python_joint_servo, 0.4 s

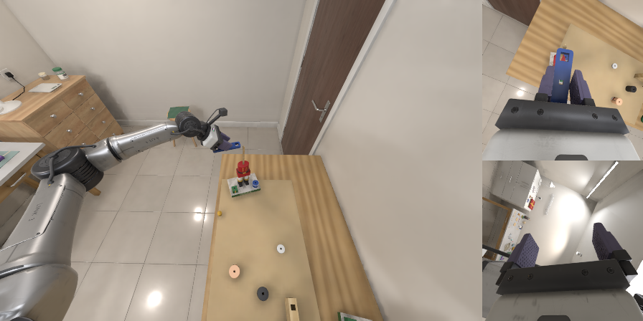R joints 139 7 9 103 143 -54 102, -157 -241 988, -85 49 -20, -41 -35 84, 94. L joints 73 58 -75 92 -83 48 -22, 626 287 366, 46 -54 -71, -76 -65 1, 29. Torso joints 489. Base. Head 25 51. Camera 229 32 833, 57 27 -78, 43 -90 0
right.servo_j([2.422, 0.113, 0.153, 1.794, 2.502, -0.935, 1.785])
right.gripper.move(0.094)
left.servo_j([1.277, 1.006, -1.315, 1.611, -1.454, 0.835, -0.381])
left.gripper.move(0.029)
torso.move(0.489)
base.move(0.000, 0.000, 0.000)
head.move(0.441, 0.891)

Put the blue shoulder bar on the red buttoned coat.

left.servo_j([1.287, 0.974, -1.320, 1.593, -1.478, 0.835, -0.350])
left.gripper.move(0.024)
